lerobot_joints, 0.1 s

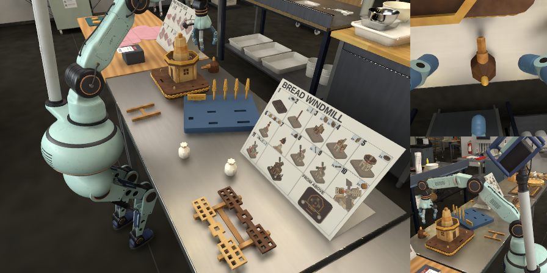R joints 4 30 60 0 75 -39, 603 -43 166, 9 -2 -100, 81 58 6, 94, tips 0 -55 147, 47 27 147, -48 28 147. Torso joints 230. Base. Camera -431 -1072 690, 56 55 -61, 70 -71 0
{"j1.pos": 3.9, "j2.pos": 30.2, "j3.pos": 59.7, "j4.pos": -0.1, "j5.pos": 75.3, "j6.pos": -39.3, "grip.pos": 66, "thumb_x.pos": 0.0, "thumb_y.pos": -54.9, "thumb_z.pos": 146.9, "index_x.pos": 47.2, "index_y.pos": 27.1, "index_z.pos": 146.6, "middle_x.pos": -47.7, "middle_y.pos": 27.5, "middle_z.pos": 146.8, "t1.pos": 230.4, "forward.pos": 0.0, "left.pos": 0.0, "turn_left.pos": 0.0}

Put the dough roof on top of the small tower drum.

{"j1.pos": 4.0, "j2.pos": 36.8, "j3.pos": 55.1, "j4.pos": -0.4, "j5.pos": 71.8, "j6.pos": -34.1, "grip.pos": 67, "thumb_x.pos": 0.0, "thumb_y.pos": -55.8, "thumb_z.pos": 147.0, "index_x.pos": 48.1, "index_y.pos": 27.5, "index_z.pos": 146.5, "middle_x.pos": -48.0, "middle_y.pos": 27.7, "middle_z.pos": 146.7, "t1.pos": 230.4, "forward.pos": -0.1, "left.pos": 0.0, "turn_left.pos": 0.0}
